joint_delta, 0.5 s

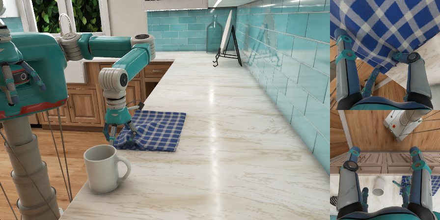R joints 106 28 -70 84 107 -97 -10, 419 1 233, 0 0 -100, 0 100 0, 126, tips 0 -73 123, 72 0 123, 0 72 123, -72 0 123. L joints 74 61 -78 102 -92 79 101, 462 265 17, -1 0 -100, 71 71 0, 45, tips 0 31 123, 92 0 112, 0 -28 123, -95 0 110. Torso joints 478. Camera 1141 -23 401, -77 53 -36, 58 81 -3

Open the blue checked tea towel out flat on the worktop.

L509507506494512510488487t500491501i504500496m500505500r498500498
